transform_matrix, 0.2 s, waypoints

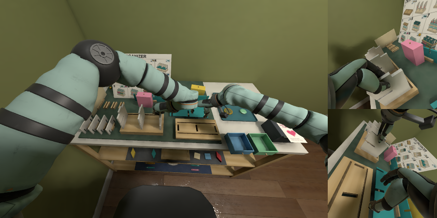R 509 -171 912, 0 0 -100, 50 87 1, 54, tips 12 6 104, 17 73 105, 3 73 105. L 491 36 938, 30 6 -95, 3 -100 -6, 3, tips 12 -31 104, 17 -46 105, 4 -47 105. Base. Camera 136 1 1377, 65 3 -76, 4 -100 -1
right matrix: -0.866 0.500 0.003 0.509 0.500 0.866 0.004 -0.171 -0.001 0.005 -1.000 0.912; gripper: 0.054; thumb: 0.012 0.006 0.104; index: 0.017 0.073 0.105; middle: 0.003 0.073 0.105
left matrix: 0.955 0.028 0.296 0.491 0.010 -0.998 0.061 0.036 0.297 -0.056 -0.953 0.938; gripper: 0.003; thumb: 0.012 -0.031 0.104; index: 0.017 -0.046 0.105; middle: 0.004 -0.047 0.105
base: 0.000 0.000 0.000

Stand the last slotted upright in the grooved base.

right matrix: -0.866 0.500 0.003 0.510 0.500 0.866 0.004 -0.171 -0.001 0.005 -1.000 0.912; thumb: 0.013 0.006 0.104; index: 0.018 0.072 0.105; middle: 0.003 0.072 0.105
left matrix: 0.955 0.027 0.296 0.492 0.009 -0.998 0.061 0.035 0.297 -0.055 -0.953 0.935; gripper: 0.000; thumb: 0.015 -0.045 0.098; index: 0.017 -0.035 0.101; middle: 0.004 -0.041 0.102
